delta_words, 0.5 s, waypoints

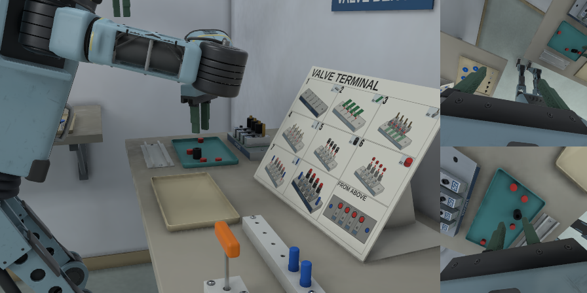R -55 290 1186, 0 100 0, -50 0 -86, 36. L -312 -10 1491, 0 100 0, 44 0 -90, 110. Base. Camera 381, 0 28 96, 100 1 0

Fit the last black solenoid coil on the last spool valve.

R left 10 down 31 near 5 tipaway 0 open 1 L right 0 B500500500
